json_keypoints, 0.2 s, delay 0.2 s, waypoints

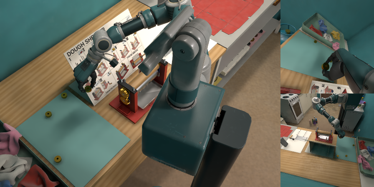R 486 -172 213, 1 0 -100, 45 89 1, 12, tips 15 29 124, 15 67 125, 7 44 63, -10 42 56, -22 42 51. Base. Camera -39 460 1220, 25 -55 -80, -91 -41 0
{"arm": {"points": [484.5, -172.2, 332.8, 478.5, -186.3, 212.7, 492.7, -157.7, 212.9], "thumb": [15.0, 28.5, 123.8], "index": [15.0, 66.5, 125.0], "middle": [6.5, 44.5, 62.8], "ring": [-10.4, 42.1, 56.0], "little": [-21.8, 41.9, 51.2]}, "base": [0.0, 0.0, 0.000]}

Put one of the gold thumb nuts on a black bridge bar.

{"arm": {"points": [420.2, -239.5, 348.4, 415.7, -248.0, 228.4, 424.5, -230.1, 228.4], "thumb": [16.3, 42.1, 120.1], "index": [17.1, 52.6, 121.1], "middle": [6.5, 44.5, 62.7], "ring": [-10.6, 42.4, 55.7], "little": [-21.1, 41.0, 52.1]}, "base": [-0.1, -0.1, 0.000]}
